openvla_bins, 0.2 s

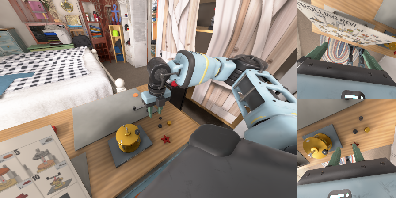R 30 64 464, -1 77 64, 90 -27 34, 37. L -421 130 97, 0 78 63, 79 -39 48, 110. Base. Head -38 39. Camera 499, 0 -78 -63

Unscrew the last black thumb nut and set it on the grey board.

108 137 116 127 183 173 74 128 128 128 128 128 128 255 128 128 128 128 128
